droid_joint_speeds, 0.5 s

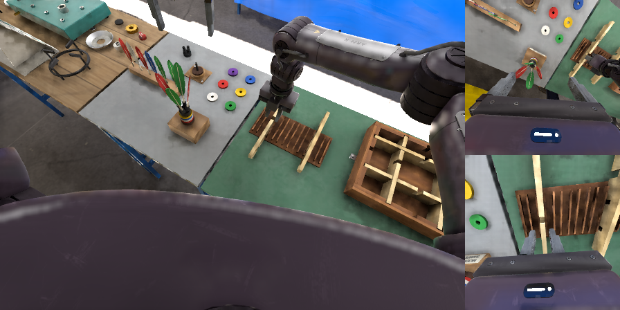R joints 86 11 -106 63 -74 4 166, 559 -58 82, 0 -1 -100, -37 -93 1, 28. L joints 130 23 -126 76 -83 39 133, 564 199 364, 0 0 -100, 0 -100 0, 110. Torso joints 817. Base. Camera 118 12 659, 42 7 -91, 17 -99 0

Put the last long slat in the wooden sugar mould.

[-0.01, -0.01, 0.00, -0.01, 0.00, 0.00, 0.00, 0.75, 0.00, 0.00, 0.00, 0.00, 0.00, 0.00, 0.00, 0.00, 0.000, 0.000, 0.000, 0.000]
